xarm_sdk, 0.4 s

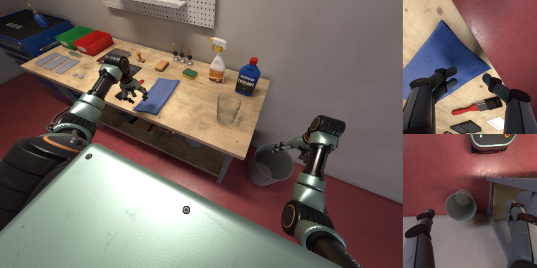R 544 -237 920, 0 0 -100, 0 100 0, 126, tips 0 -75 146, 12 74 147, -12 74 147. L 492 601 981, 11 10 -99, -78 62 -2, 46, tips 0 32 145, 12 -31 147, -12 -31 147. Camera 116 31 1549, 48 23 -85, 43 -90 0
right.set_servo_cartesian([544.3, -236.8, 919.9, -179.9, -0.1, 180.0])
right.set_gripper_position(850)
right.move_thumb(0.0, -74.9, 145.6)
right.move_index(11.5, 73.6, 146.7)
right.move_middle(-11.5, 73.6, 146.7)
left.set_servo_cartesian([492.0, 600.5, 980.5, -178.8, 8.3, -128.4])
left.set_gripper_position(308)
left.move_thumb(0.0, 31.9, 145.2)
left.move_index(11.5, -31.1, 146.5)
left.move_middle(-11.5, -30.7, 146.6)

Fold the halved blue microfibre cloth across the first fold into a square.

right.set_servo_cartesian([544.1, -236.9, 920.0, -179.9, -0.1, 180.0])
left.set_servo_cartesian([489.5, 582.3, 983.3, -174.1, 3.8, -102.2])
left.set_gripper_position(310)
left.move_thumb(0.0, 32.0, 145.2)
left.move_index(11.5, -31.1, 146.4)
left.move_middle(-11.5, -31.0, 146.5)
